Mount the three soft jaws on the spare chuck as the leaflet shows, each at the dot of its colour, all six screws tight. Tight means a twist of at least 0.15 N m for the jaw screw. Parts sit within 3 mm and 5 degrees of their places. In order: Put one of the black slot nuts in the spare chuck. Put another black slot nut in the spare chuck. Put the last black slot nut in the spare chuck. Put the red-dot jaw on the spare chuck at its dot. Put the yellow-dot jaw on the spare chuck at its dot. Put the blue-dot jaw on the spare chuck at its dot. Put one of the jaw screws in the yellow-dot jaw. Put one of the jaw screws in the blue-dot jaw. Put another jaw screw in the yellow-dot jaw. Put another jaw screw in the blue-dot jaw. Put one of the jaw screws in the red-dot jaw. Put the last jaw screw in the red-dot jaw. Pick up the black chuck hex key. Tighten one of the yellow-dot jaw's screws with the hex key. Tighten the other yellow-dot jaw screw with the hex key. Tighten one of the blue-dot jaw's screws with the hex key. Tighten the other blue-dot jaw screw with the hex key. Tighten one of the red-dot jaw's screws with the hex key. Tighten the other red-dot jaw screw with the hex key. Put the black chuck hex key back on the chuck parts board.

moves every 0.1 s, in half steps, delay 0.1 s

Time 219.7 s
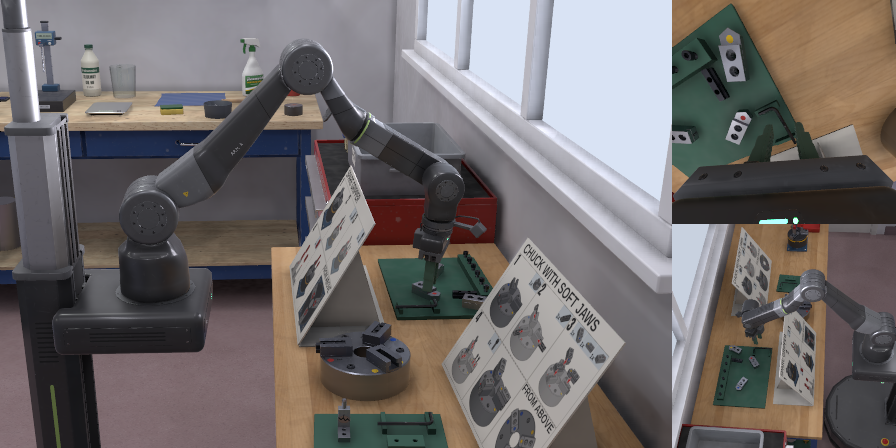C519 R561685666493600503476501403030e492567668

R561520599498474488500
R549522578503488492500
R533522554503494496500
R517516526
R503504508502500498500
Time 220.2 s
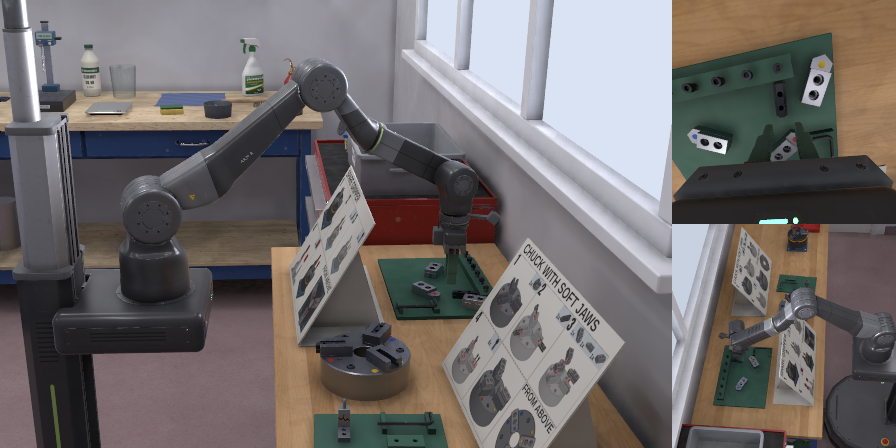C519 R575691687499600499496499400030e499580683

R498498498
hold
hold
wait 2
R498498496
hold
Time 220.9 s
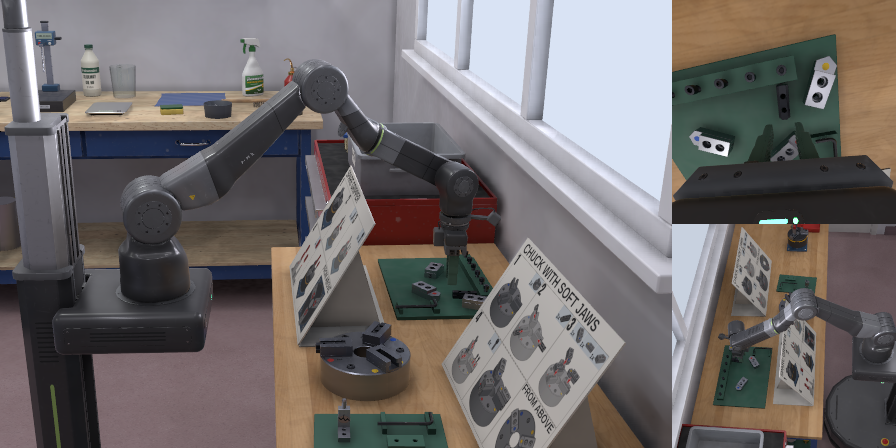C519 R575691687500600500496500400030e498579682

hold
hold
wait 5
R500512498
R502528498
R502536498
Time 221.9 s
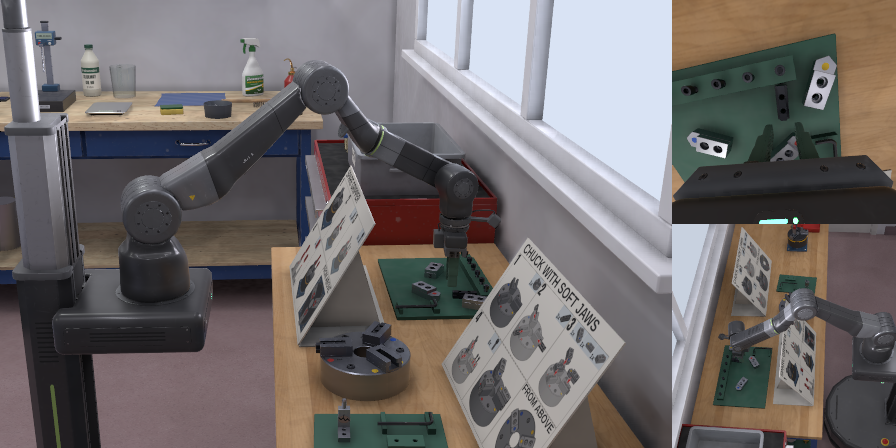C519 R575693687500600500496500400030e499580682

R498534498
R498526498
R498516500
hold
hold
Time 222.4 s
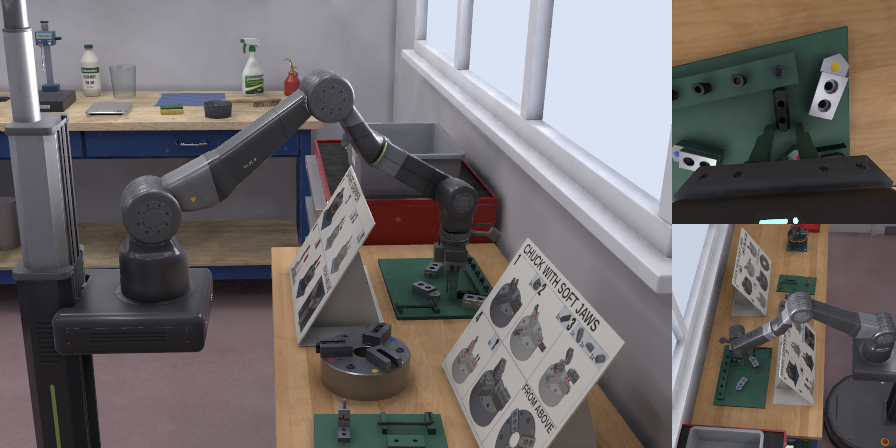C519 R575701687500600500496500400030e502585683

R498498498
hold
R498500498500498500470
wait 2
R500498500
hold
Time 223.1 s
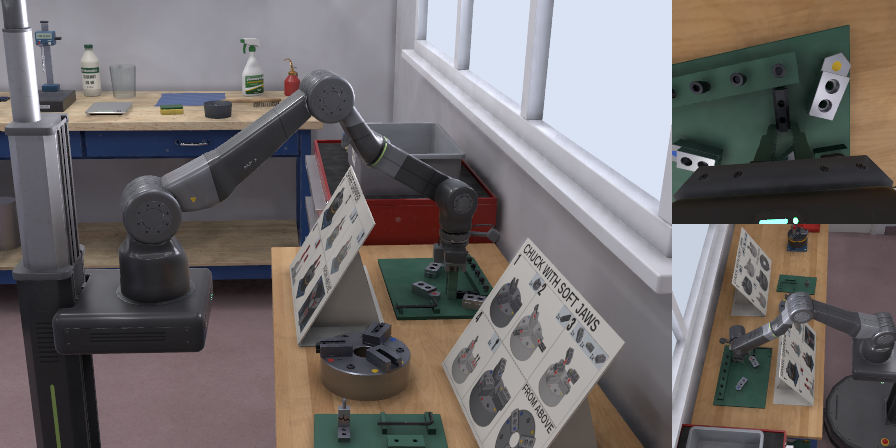C519 R575701687500600500497500400019e502585683

hold
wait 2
R498484498
R495468495500504500500
R491452475500518500500
R488444451502536500500
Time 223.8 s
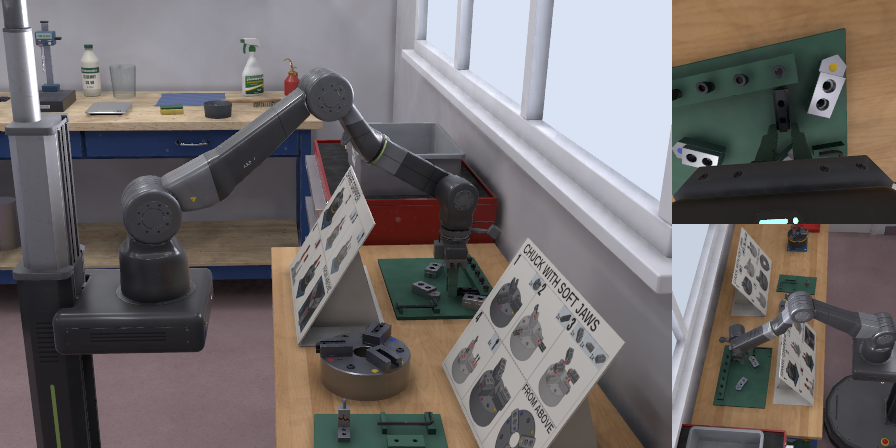C519 R575697686500600500494500400019e500581682

R480448422502560502500
R473460401502582504500
R472474395502592504500
R475480398502592504500
R476486406501592506500
